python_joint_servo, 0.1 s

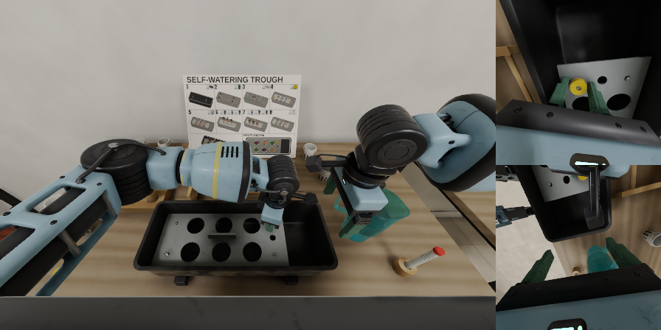R joints 112 52 -92 131 95 -89 -12, 350 -203 1042, 0 0 -100, 100 0 0, 99. L joints 96 1 -99 89 -100 81 160, 393 -71 903, 0 0 -100, -95 32 0, 36. Torso joints 484. Base. Head 0 46. Camera 138 0 1408, 70 0 -72, 0 -100 0
right.servo_j([1.954, 0.914, -1.613, 2.279, 1.652, -1.562, -0.210])
right.gripper.move(0.099)
left.servo_j([1.668, 0.023, -1.721, 1.552, -1.743, 1.420, 2.800])
left.gripper.move(0.036)
torso.move(0.484)
base.move(0.000, 0.000, 0.000)
head.move(-0.001, 0.799)

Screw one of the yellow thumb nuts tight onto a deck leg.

left.servo_j([1.665, 0.022, -1.721, 1.550, -1.745, 1.419, 2.813])
